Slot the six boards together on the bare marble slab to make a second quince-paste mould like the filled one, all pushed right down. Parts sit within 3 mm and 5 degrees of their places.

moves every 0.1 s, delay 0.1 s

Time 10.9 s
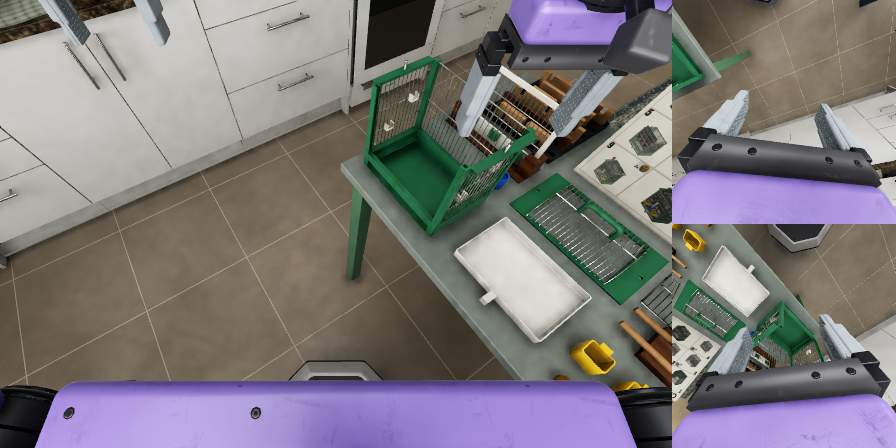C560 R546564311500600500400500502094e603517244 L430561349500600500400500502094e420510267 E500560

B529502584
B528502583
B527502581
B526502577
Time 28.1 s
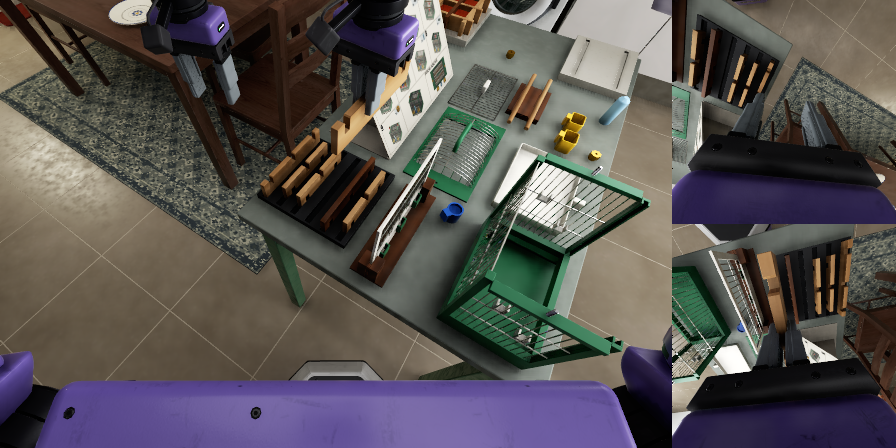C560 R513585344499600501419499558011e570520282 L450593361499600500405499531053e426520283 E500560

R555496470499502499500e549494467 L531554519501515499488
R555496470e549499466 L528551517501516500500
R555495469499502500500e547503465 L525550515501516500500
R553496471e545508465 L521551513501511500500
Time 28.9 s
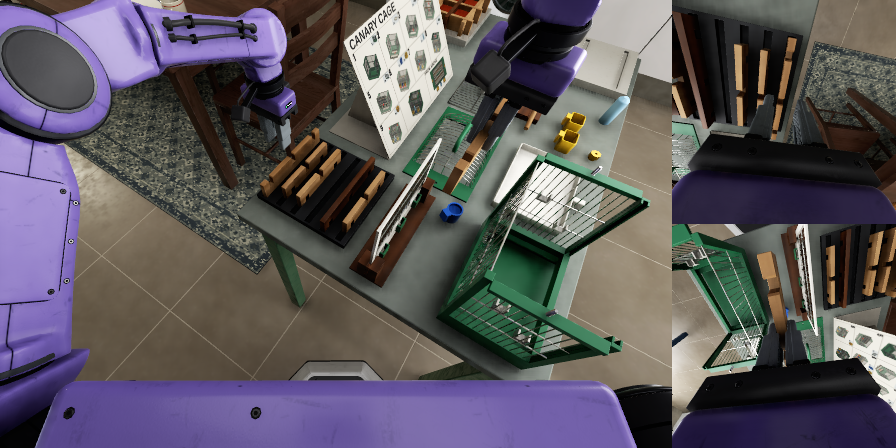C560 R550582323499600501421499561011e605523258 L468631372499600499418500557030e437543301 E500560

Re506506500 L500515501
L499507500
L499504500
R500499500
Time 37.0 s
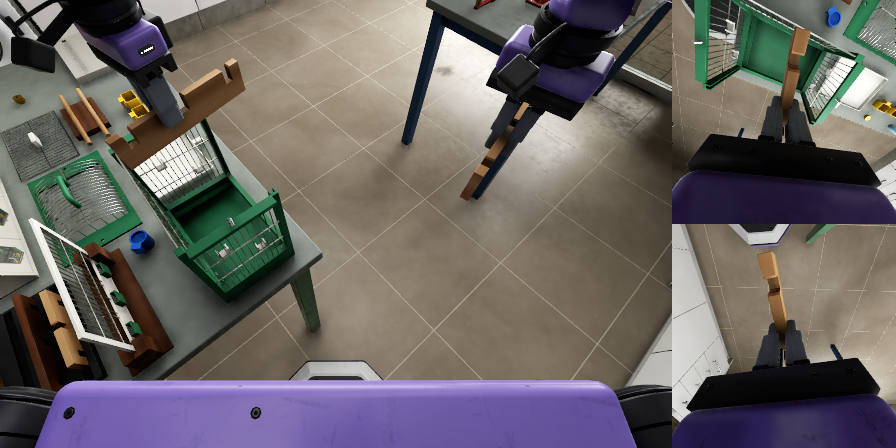C560 R554581320500600500422500562011e609527257 L439581335500600500422500562011e409510259 E500560

B495500410
B495500412
B495500413
B495500415
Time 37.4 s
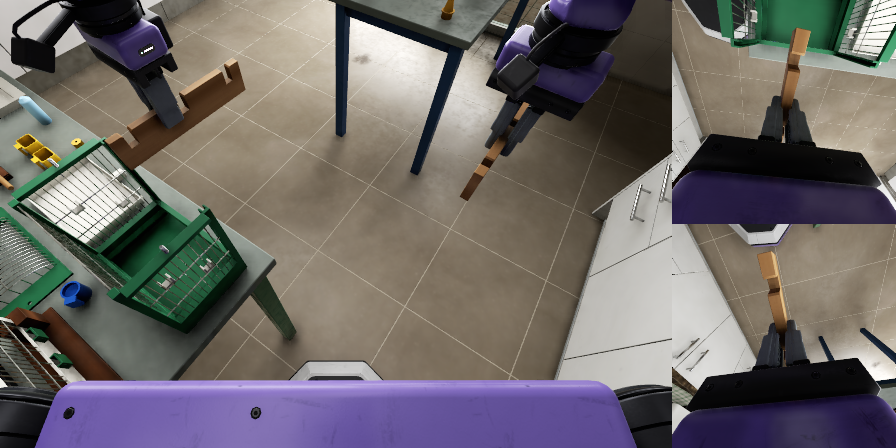C560 R554581320500600500422500562011e609527257 L439581335500600500422500562011e409510259 E500560

B495500418
B496500420
B496500423
B496500426
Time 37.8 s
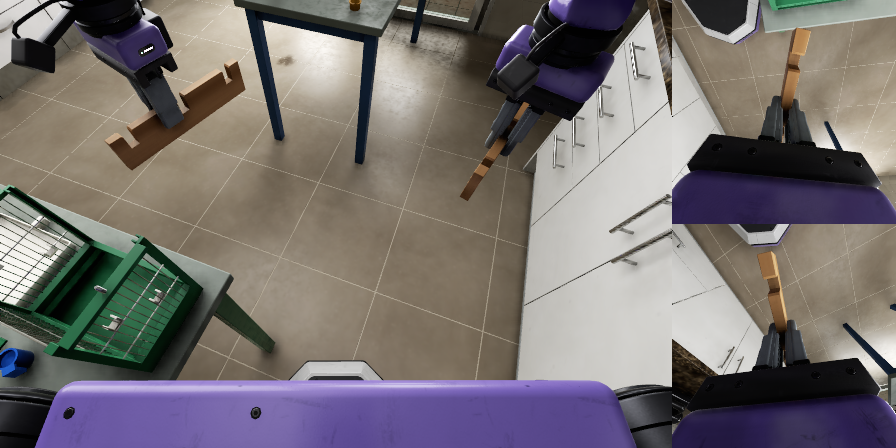C560 R554581320500600500422500562011e609527257 L439581335500600500422500562011e409510259 E500560

B496500430
B496500433
B496500436
B497500440
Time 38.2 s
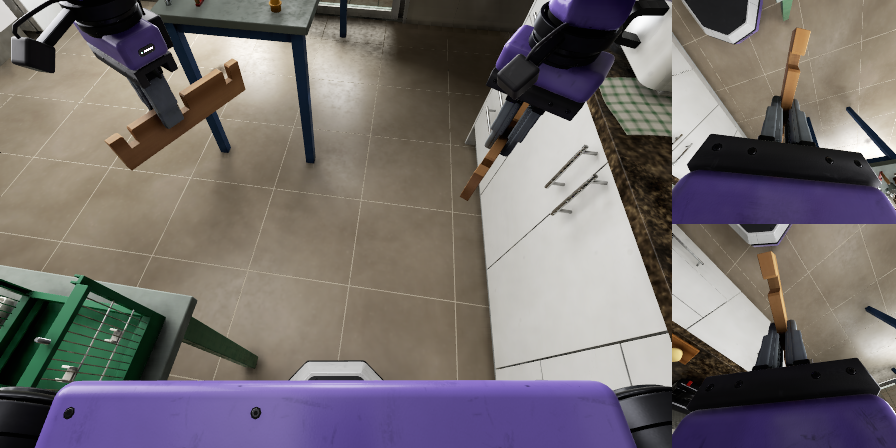C560 R554581320500600500422500562011e609527257 L439581335500600500422500562011e409510259 E500560

B497500445
B497500450
L499500499 B497500454
B498500458
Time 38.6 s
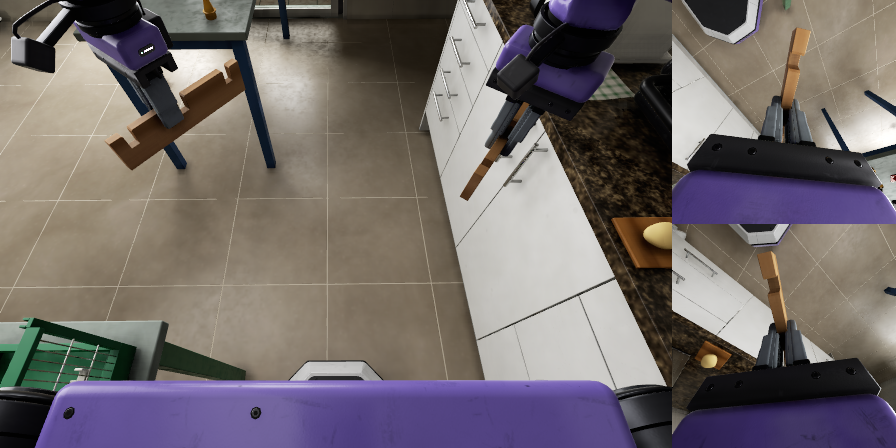C560 R554581320500600500422500562011e609527257 L439581335500600500422500562011e409510259 E500560

R499499500 B498500462
B498500467
B498500472
B499500478
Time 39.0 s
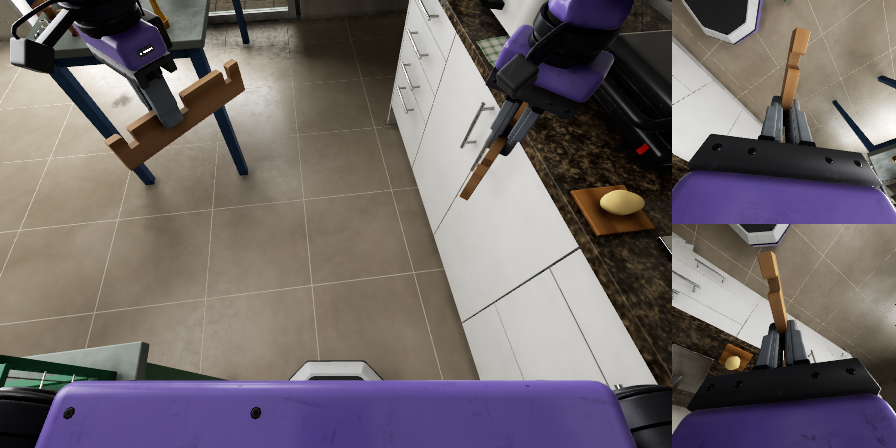C560 R554581321500600500422500562011e609526257 L439581335500600500422500562011e408510259 E500560

L499499499 B499500483
R499500500500499499500 L498499499500499500500 B499500488
B499500492
L499500500
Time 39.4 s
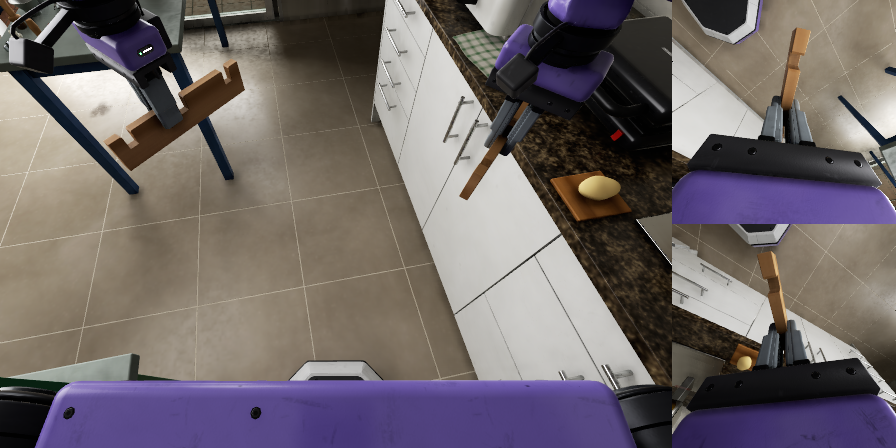C560 R554581321500600500422500562011e608526257 L439581335500600500422500562011e408510258 E500560

L500500500 B502500502
B506500506
B510500509
B513500513
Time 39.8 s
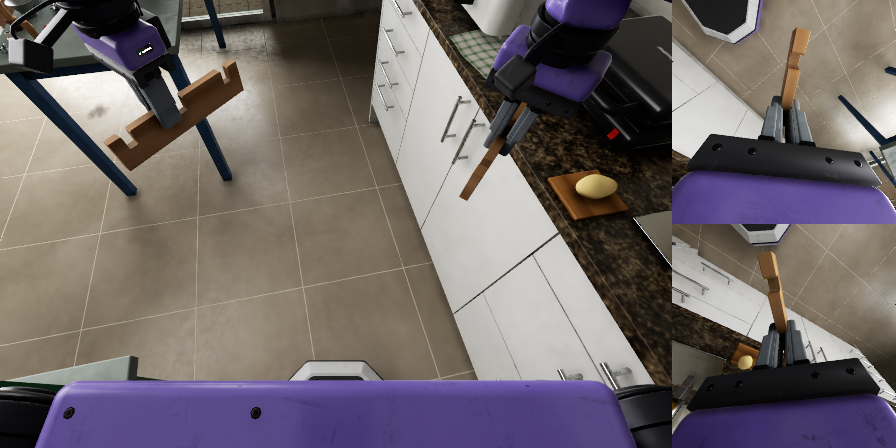C560 R553581321500600500421500562011e608526258 L439581335500600500421500562011e409510259 E500560

B516500517
B519500520
B523501522
R499500501 B527501525
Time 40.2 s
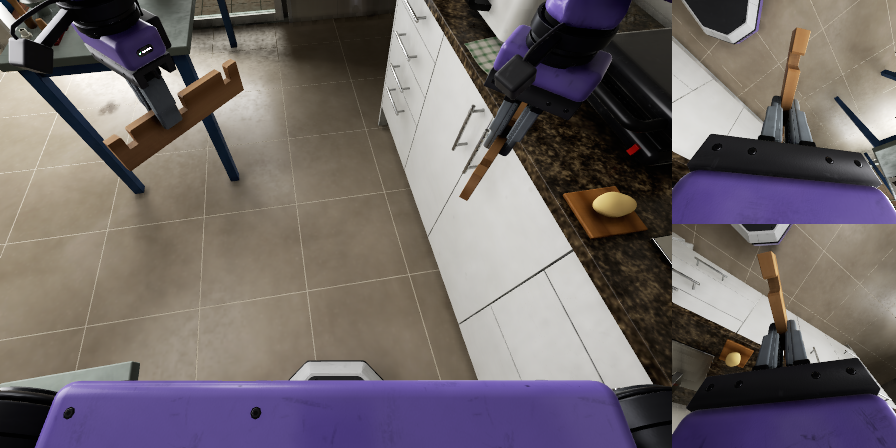C560 R553581321500600500421500562011e608526258 L439581335500600500421500562011e409510259 E500560

B530501528
B533501530
L499500500 B536501533
B540501536
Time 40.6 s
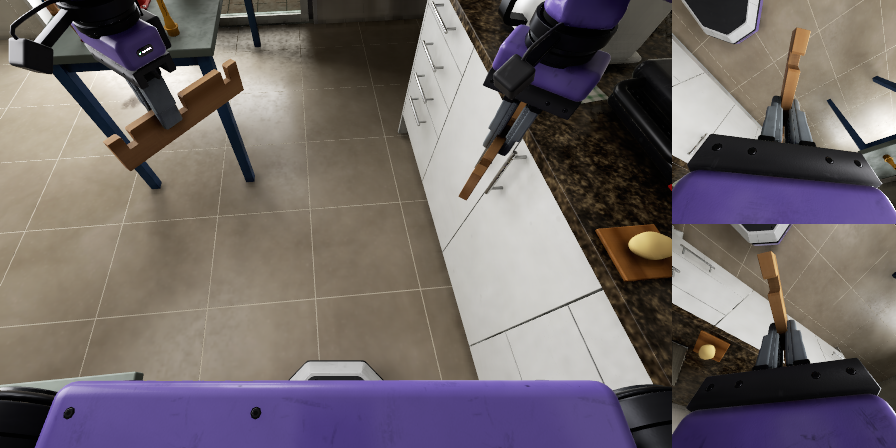C560 R553581321500600500421500562011e608526258 L439581335500600500421500562011e408510258 E500560

B543502539
B546502542
R499500501 B549502544
B551502546
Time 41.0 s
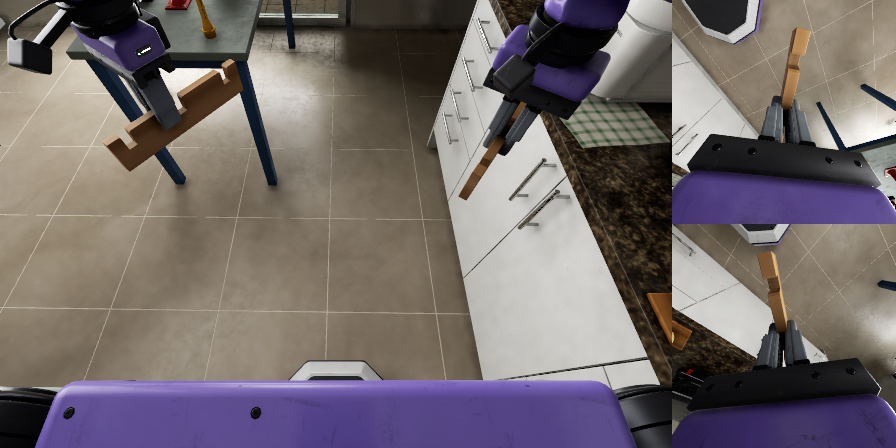C560 R553581321500600500421500562011e608526258 L438581335500600500421500562011e408510258 E500560

B554503549
B557503551
B560503552
B561503554
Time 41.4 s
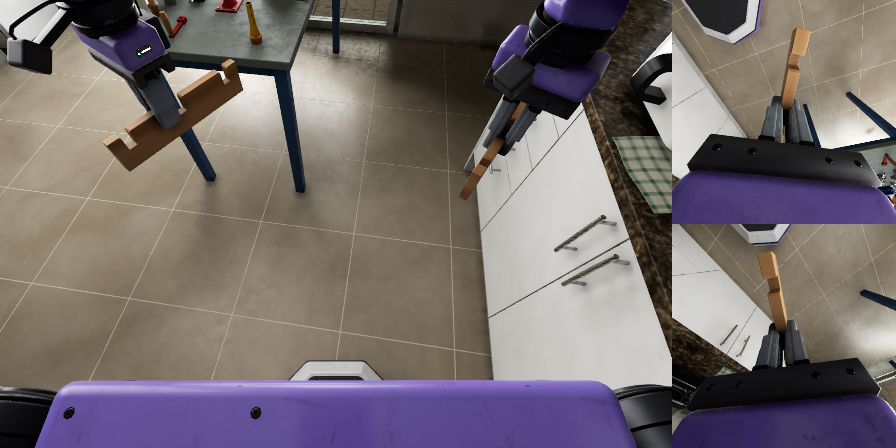C560 R553581321500600500421500562011e608526258 L438581335500600500421500562011e408510259 E500560

B564504557
R499499500 B566504559
L498500500 B568504559
B570504561
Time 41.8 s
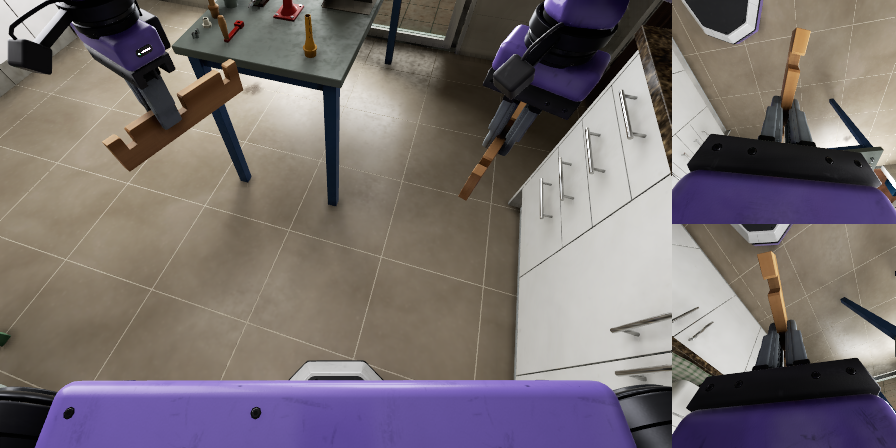C560 R553581321500600500421500562011e608526258 L438581335500600500421500562011e408510258 E500560

B572505563
B573505565
B574505565
B576505566
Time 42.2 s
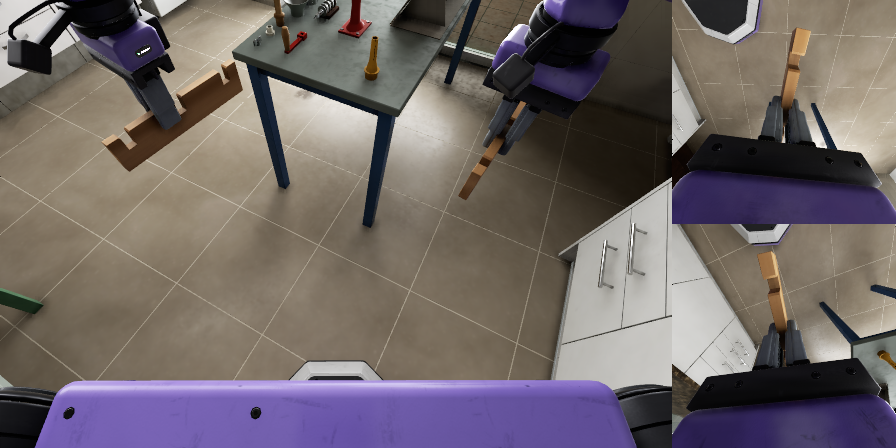C560 R553581321500600500421500562011e608526258 L438581335500600500421500562011e408510258 E500560

B577505567
B578505568
B579506569
B580506571
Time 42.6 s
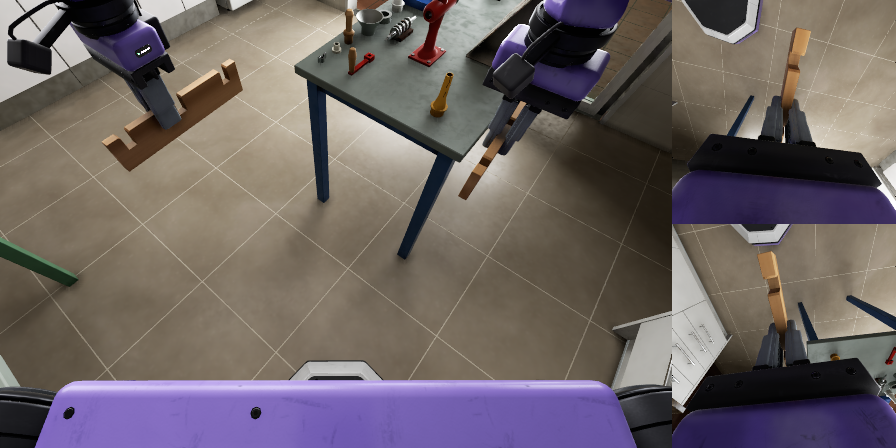C560 R553581321500600500421500562011e608526258 L438581335500600500421500562011e408510258 E500560

B580506570
B580506569
B580506570
B580506570
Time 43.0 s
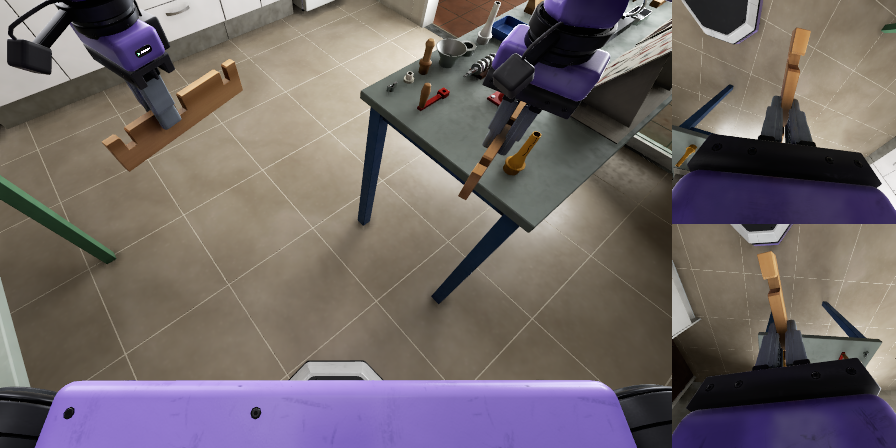C560 R553581321500600500421500562011e608526257 L438581335500600500421500562011e408510258 E500560

B580506570
B580506570
B580506569
B579506568
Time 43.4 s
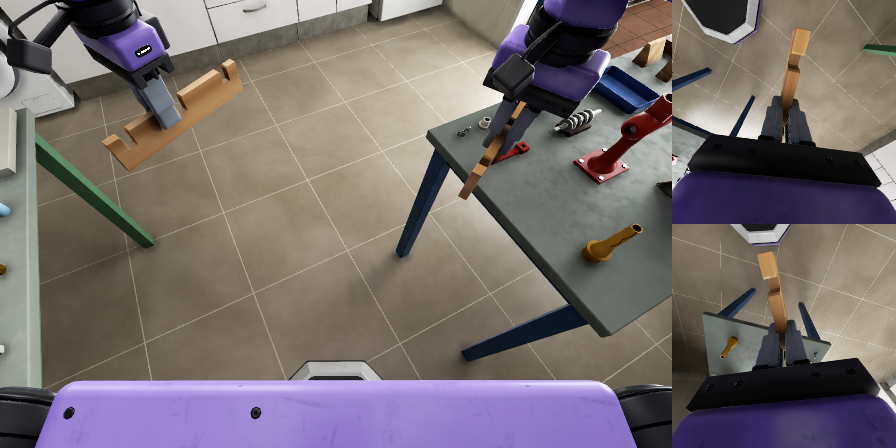C560 R553581321500600500421500562011e608526258 L438581335500600500421500562011e408510258 E500560

B578505567
B577505566
B577505565
B576505565
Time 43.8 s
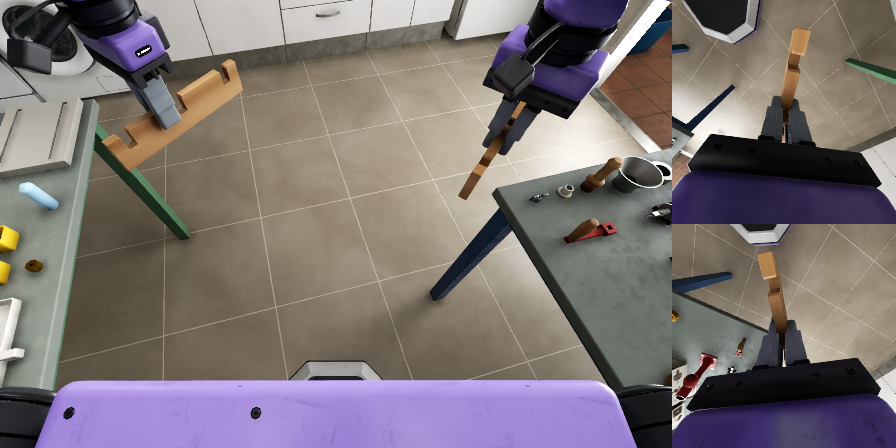C560 R553581321500600500421500562011e608526257 L438581335500600500421500562011e408510258 E500560

B574505563
B572504562
B570504559
B569504558
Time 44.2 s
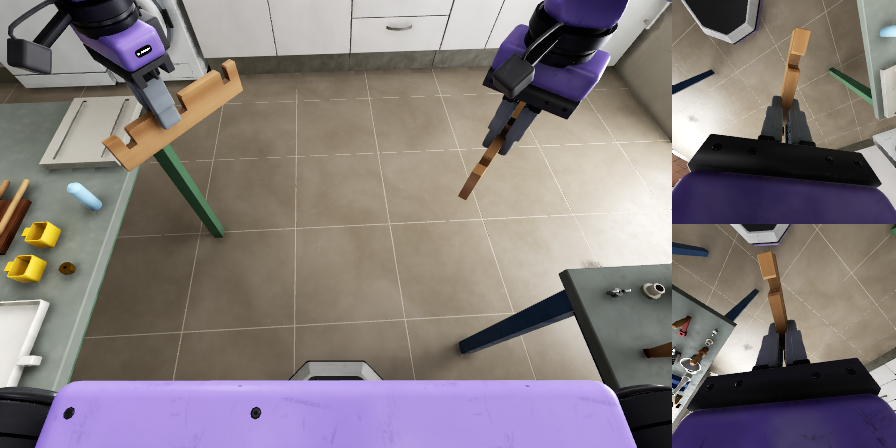C560 R553581321500600500421501562011e608526257 L438581335500600500421500562011e408510258 E500560

B567504558
B565503555
B563503553
B561503552
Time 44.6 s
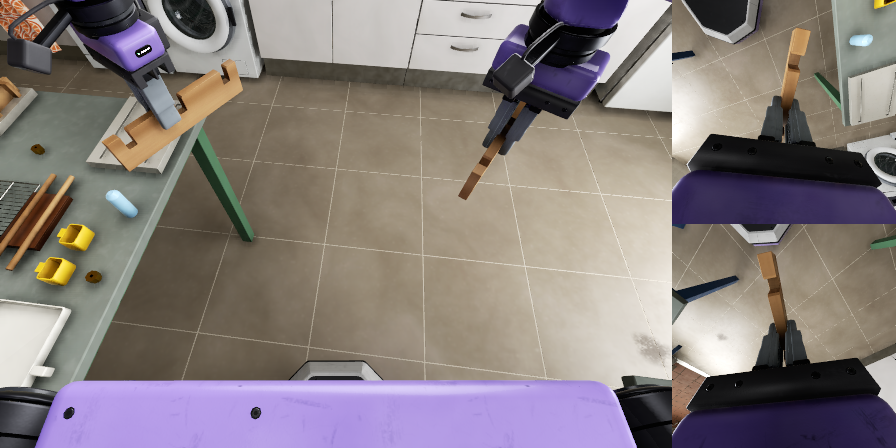C560 R553581321500600500421500562011e608526257 L438581335500600500421500562011e408510258 E500560

B558503550
B555503547
B553502545
B551502542
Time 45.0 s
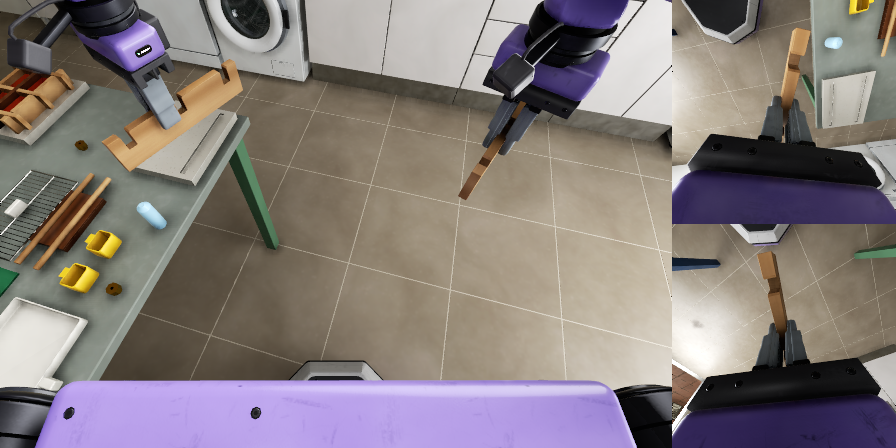C560 R553581321500600500421501562011e608526257 L438581335500600500421500562011e408510258 E500560

B548502540
B545502538
L500499499 B542501535
B538501531
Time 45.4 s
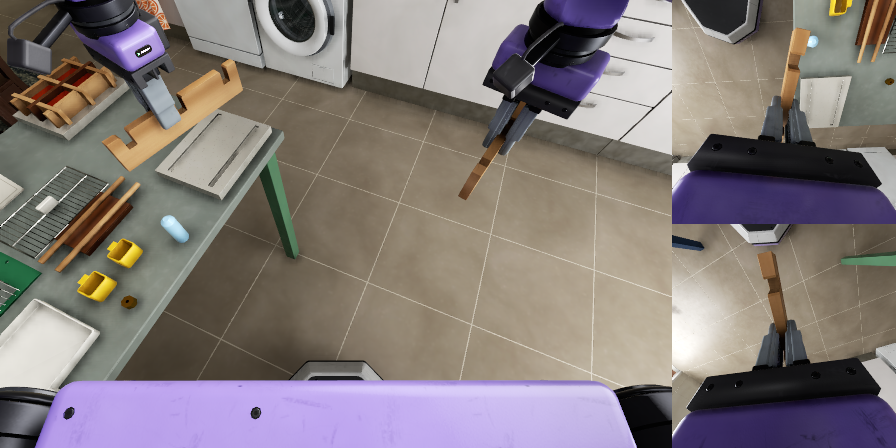C560 R553581321500600500421501562011e608526257 L438581335500600500421500562011e408510258 E500560

B535501530
B532501527
B529501524
B526500521
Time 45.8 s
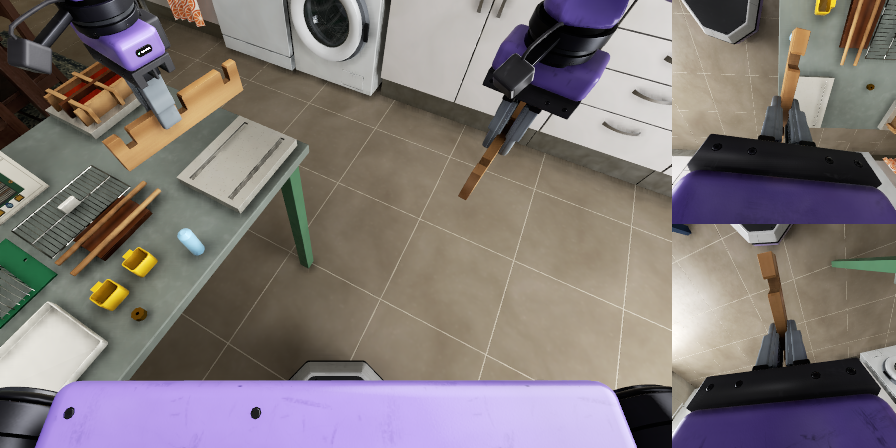C560 R553581321500600500421500562011e608526257 L438581335500600500421500562011e408510258 E500560

B522500518
R501499498 L501499499 B519500515
B515500514
L501499499 B512500511
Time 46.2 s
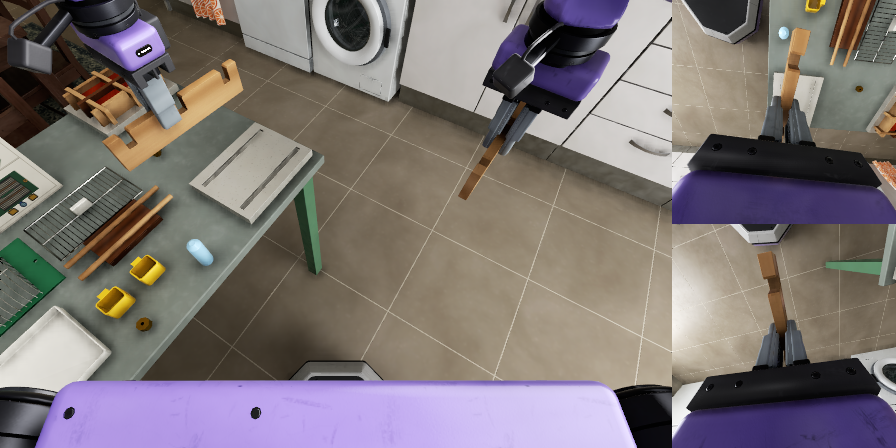C560 R553581321500600500421501562011e608526257 L438581335500600500421500562011e409510258 E500560

B508500509
B505500506
hold
hold
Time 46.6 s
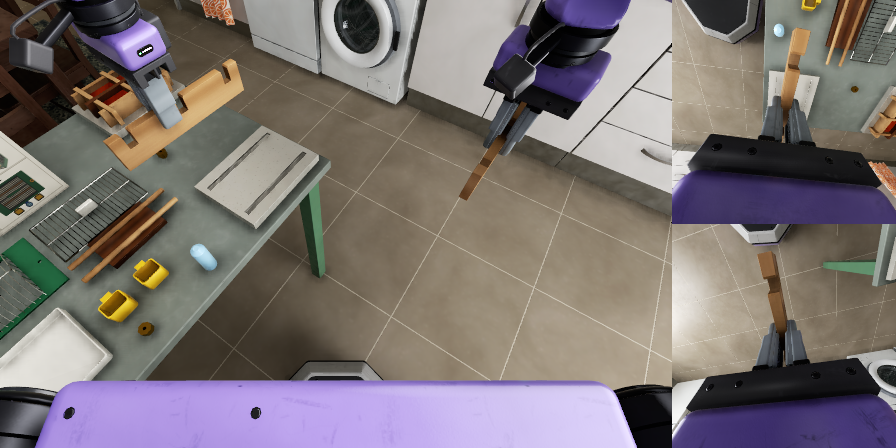C560 R553581321500600500421501562011e608526257 L439581335500600500421500562011e409510258 E500560

hold
B502500503
B510500515
B522501533
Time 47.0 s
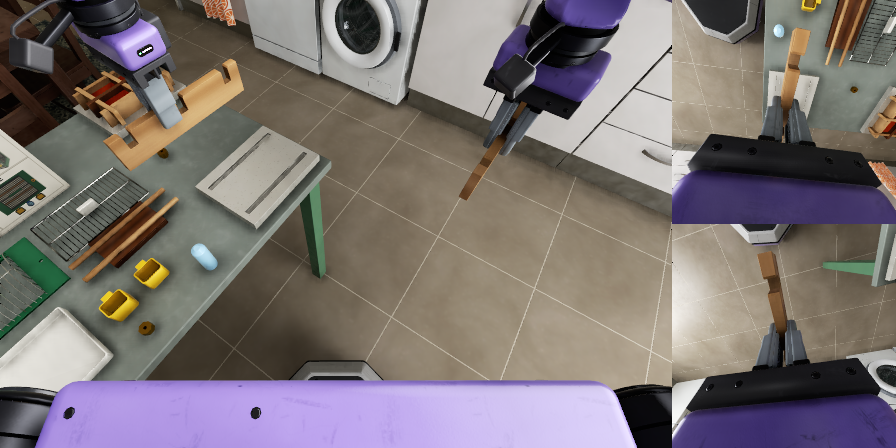C560 R553581321500600500421500562011e608526258 L439581335500600500421500562011e409510259 E500560

R498501503 L498501503 B533501549
B539502555
R497501504 L497502503 B540502556
B534501550
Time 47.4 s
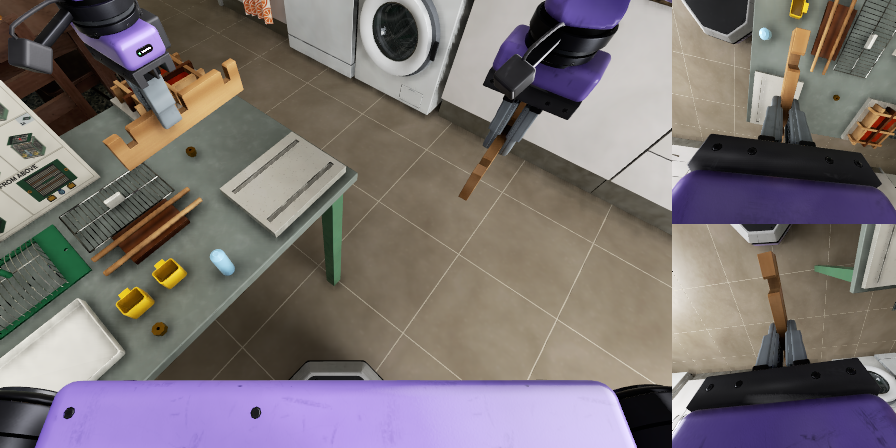C560 R553581321500600500421500562011e608526257 L438581335500600500421500562011e408510258 E500560

R500498497 B524501534
B511500516
R503498495 L503497496
hold
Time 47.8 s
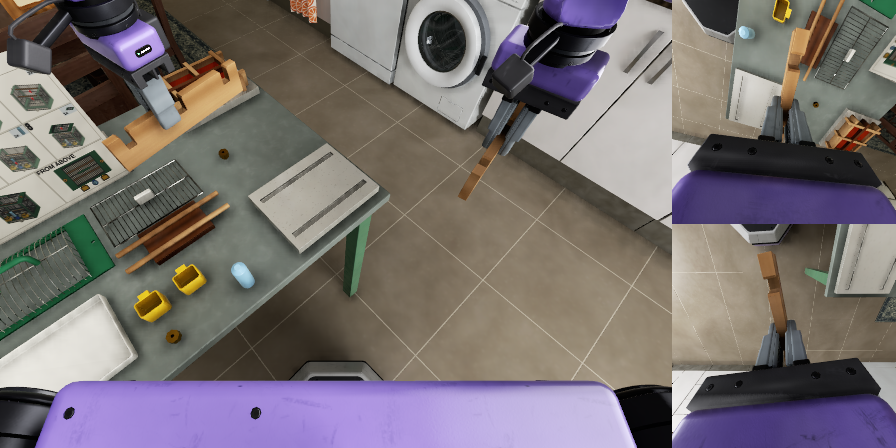C560 R553581320501600499421501562011e608526256 L438582335500600499421500562011e409510257 E500560

hold
hold
hold
L503505503 B500500500
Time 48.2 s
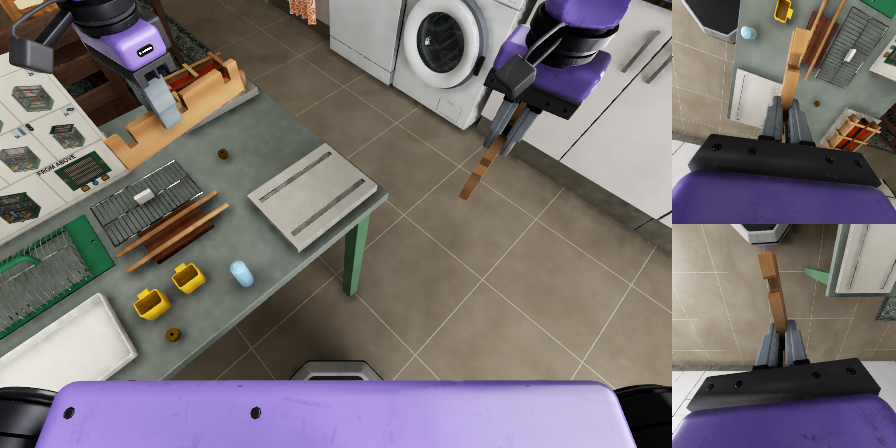C560 R553581321500600500421500562011e608526258 L439581335500600500421500562011e408510259 E500560

L508511505501501501500
L516522511502502502500
L521531518503504503500
L525540523504504503500
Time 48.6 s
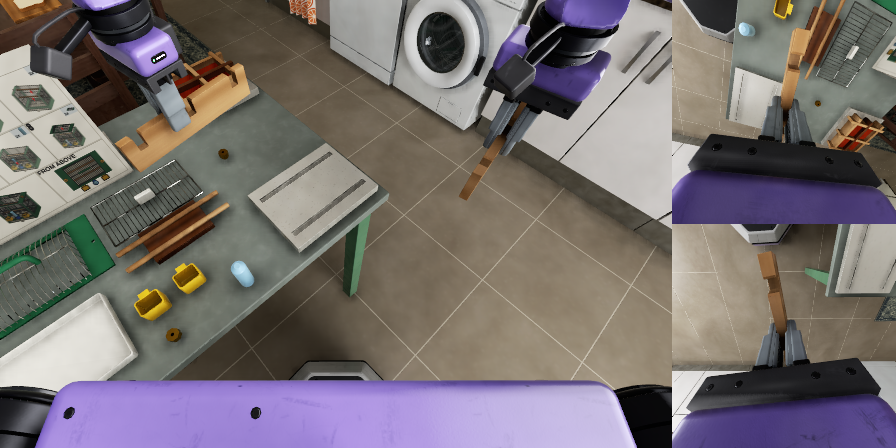C560 R553581321500600500421500562011e608526258 L441585337499600501422498563011e411510262 E500560

L528544525505504503500
L529546525505504503500
L530545525505505503500
L530545526505505503500
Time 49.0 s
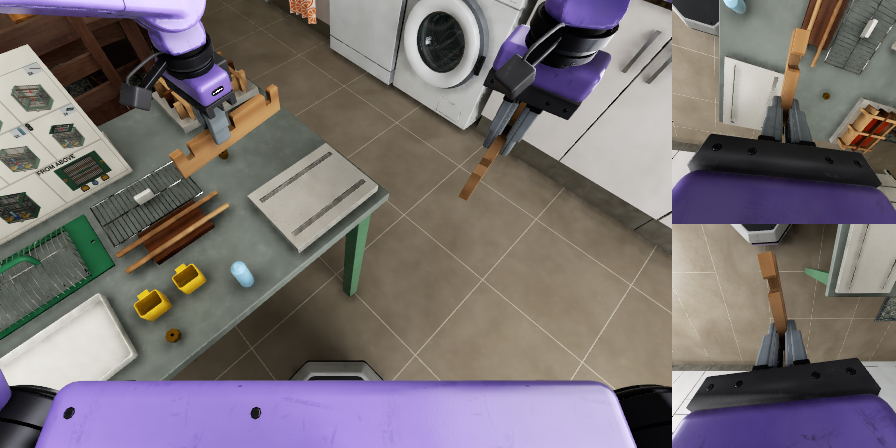C560 R553581321500600500421501562011e608526257 L451601345495600505425493566011e420513273 E500560

L530546527505505502500e527523534
L530546526505505502500e528526533
L529545525505505503500e529528530
L525541522505504503500e529526525
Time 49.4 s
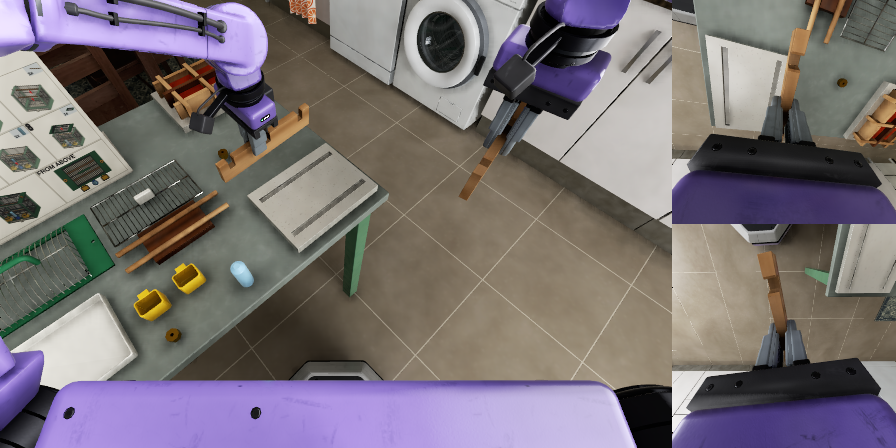C560 R553581321500600500421500562011e608526257 L462618355492599510430487570011e430521286 E500560

L521537518505504503500
L515534513
L510533509
L505531505
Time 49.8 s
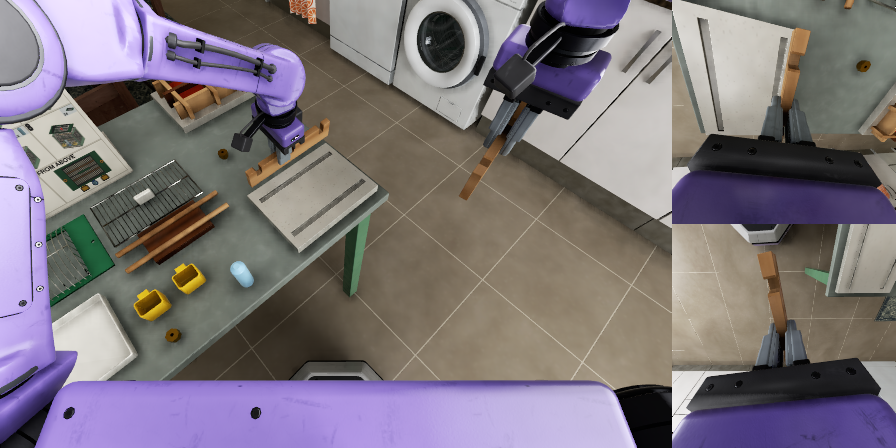C560 R553581321500600500421500562011e608526257 L470632361488598516434481573011e440531294 E500560

L503527503
L501520501
L501513501
L500507500
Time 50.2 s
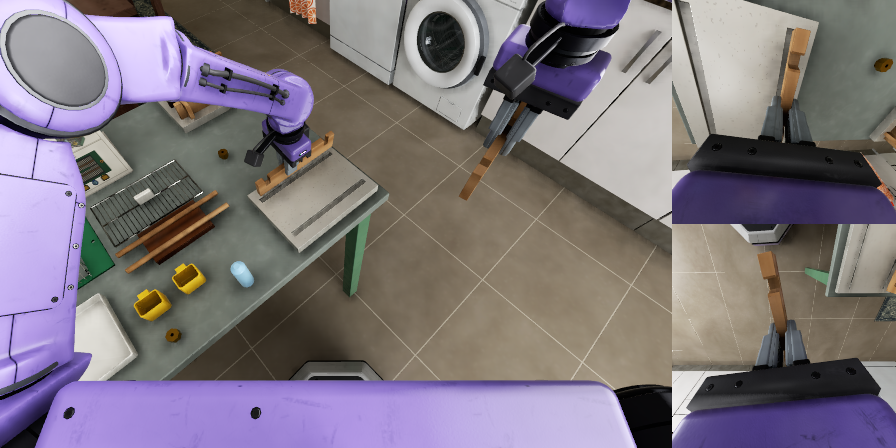C560 R553581321500600500421500562011e608526257 L472643363489598516434480573011e444537297 E500560

L500504500
L499503499
hold
hold
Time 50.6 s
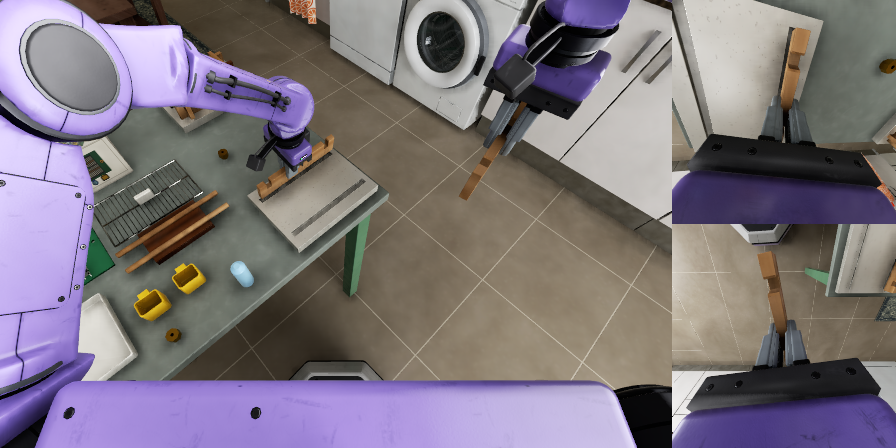C560 R553581321500600500421500562011e608526257 L472645363489598516434480573011e444538298 E500560

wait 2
L500503500
L500506501
L500507500
L500505500
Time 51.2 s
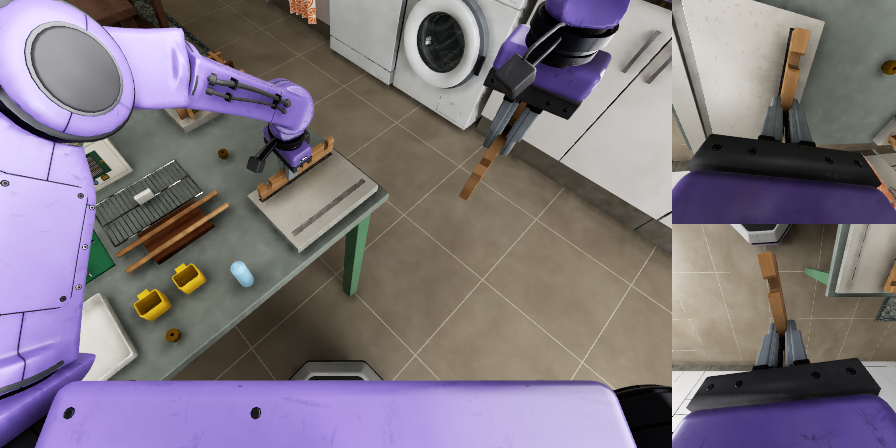C560 R553581321500600500421500562011e608526257 L472646363489598516434480573011e445539299 E500560

L499502498
L497501497
L498501497499500501500
L499502499
